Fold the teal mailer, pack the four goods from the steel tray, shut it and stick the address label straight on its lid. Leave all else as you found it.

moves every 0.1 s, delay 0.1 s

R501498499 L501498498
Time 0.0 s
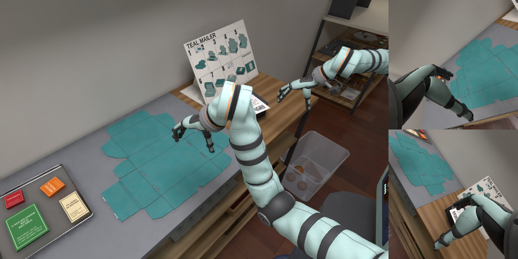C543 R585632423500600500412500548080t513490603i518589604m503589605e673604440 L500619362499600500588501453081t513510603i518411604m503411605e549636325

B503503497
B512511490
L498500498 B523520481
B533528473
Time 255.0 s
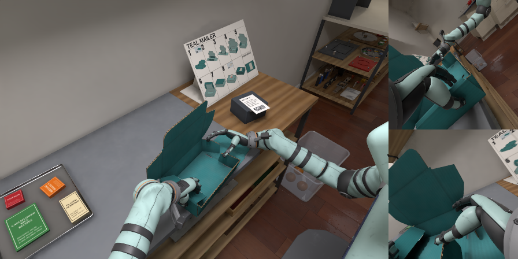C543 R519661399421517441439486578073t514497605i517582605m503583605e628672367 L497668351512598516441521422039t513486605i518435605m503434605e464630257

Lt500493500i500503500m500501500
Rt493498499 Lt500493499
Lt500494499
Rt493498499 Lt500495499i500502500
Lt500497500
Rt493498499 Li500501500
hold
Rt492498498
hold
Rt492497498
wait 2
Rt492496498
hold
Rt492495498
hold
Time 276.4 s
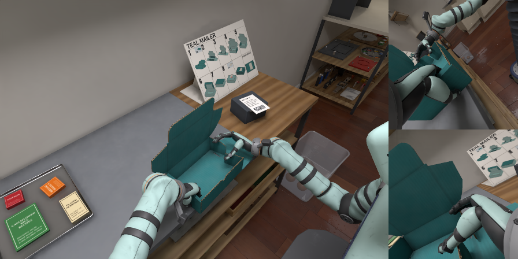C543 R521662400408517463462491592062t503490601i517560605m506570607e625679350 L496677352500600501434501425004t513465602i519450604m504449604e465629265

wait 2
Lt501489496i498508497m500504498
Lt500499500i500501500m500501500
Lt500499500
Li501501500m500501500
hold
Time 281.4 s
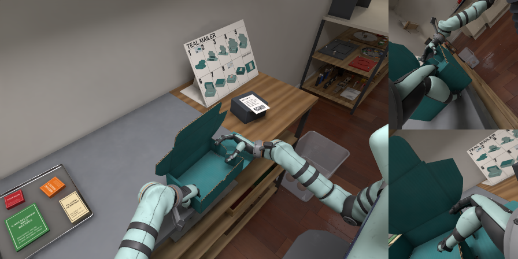C543 R523663399408517463462491592061t505491602i517560605m507570607e626679348 L497678352510599512435516425005t512469604i517451604m504450604e467635260

L501509500t501493498i500503499
Lt501495498i500503499
Lt501497499i500502499m500501500
hold
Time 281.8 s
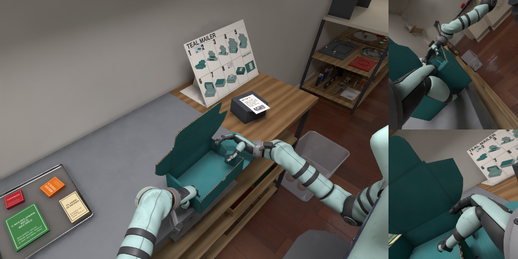C543 R523663399408517463462491592061t505491602i517560605m507570607e626679348 L497678352512598515436519426005t512468603i518450605m504449605e467636259

Lt501494498i500504499m500502499
Lt502490497i500506498m500503499
Lt502489497i500507498
Lm500503499
hold
Lt502490497i499506498
Lt502492497i499505498m500502499
L502505501501501499500t501496499i500502500m500501500
L502501500502501498500t501500500i501500500m500501500
L501497499503500497500t500499500
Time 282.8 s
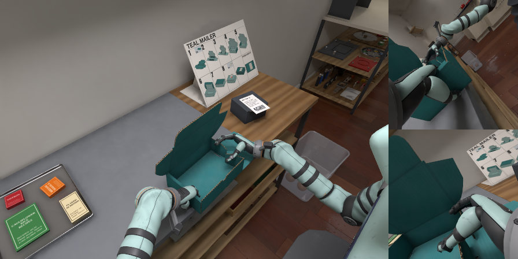C543 R523663399408517463462491592061t505491602i517560605m507569607e626680348 L497678352513598516436521426006t512468603i518450605m504449605e467636258

L501495499505500495500m500501500
L501495499507500494500
L500497499508500493500
L499498499507500494500t501495499i499503500
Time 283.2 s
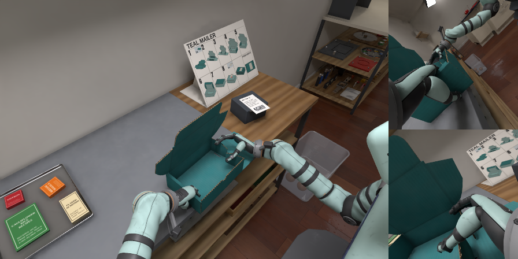C543 R523663399408517464462491592061t505491602i517560605m507568607e627680348 L497677352520595523438531428011t511472605i519448605m504449606e469640255

Lt501493498i499503499
Lt501490497i499504499m500502498
Lt502489497i500504499
Lt502488496i500505499m500503498
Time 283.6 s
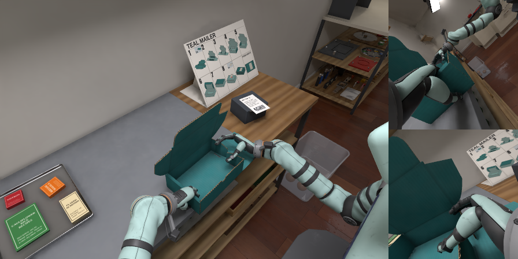C543 R523663399408517464462491592061t505491602i517560605m507568607e627679348 L497677352522594526438534429012t511474605i518449605m504448605e469641254

L500500499t502486496
L500503499t502485496
L500505499t502484495m500503499
L500508499t503483495i500505499
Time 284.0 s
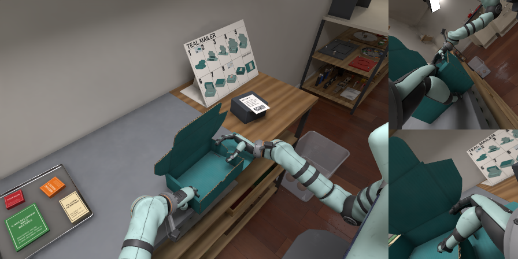C543 R523663399408517464462491592061t505491602i517560605m507568607e627679348 L497677352522594525438533429011t511473605i518449605m504449605e469641254

L500510499t503482494i500505498m500503499
L500510499t503482494
L500511499t503481493i499505498
Lt503480493i499505499
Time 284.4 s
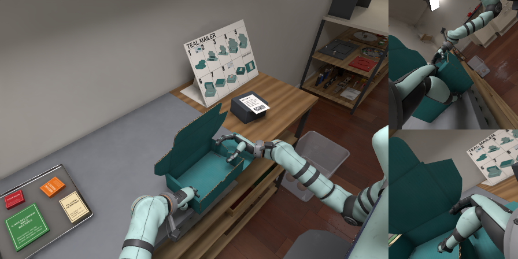C543 R523663399408517463462491592061t505491602i517560605m507568607e627679348 L497677352521595525438532428009t511472604i518450604m504450604e469641255

Lt502492498i499501500m500501500
L501511500i500502500
Lt503489496i500505498m500502499
Lt502489497
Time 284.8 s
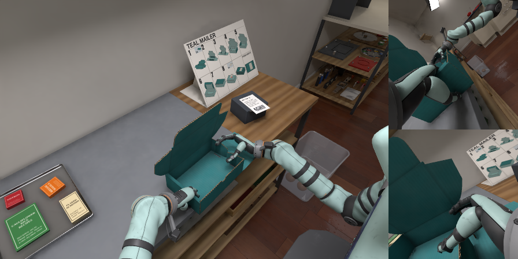C543 R523663399408517463462491592061t505491602i517560605m507568607e626679348 L497677352521595525438532428010t511472604i518449605m504449605e469641255

Lt503488497m500503499
Lt503483495i499508498m500504499
Lt504480493i499509497m500505498
hold
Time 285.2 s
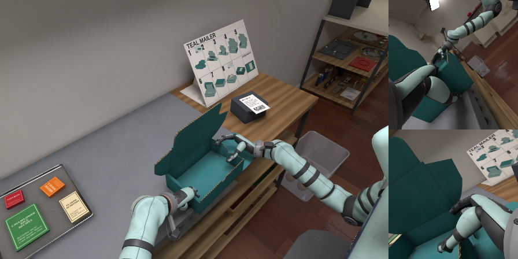C543 R523663399408517463462491592061t505491602i517560605m507568607e627679348 L497677352521595525438532428007t511472604i518452604m504452604e469641255

Lt503482494i500507498m500503499
Lt503484495i500505499m500501500
L500509500502501498500t503486496i500503499
L501504500499501500500t503488497i499502499m500500499
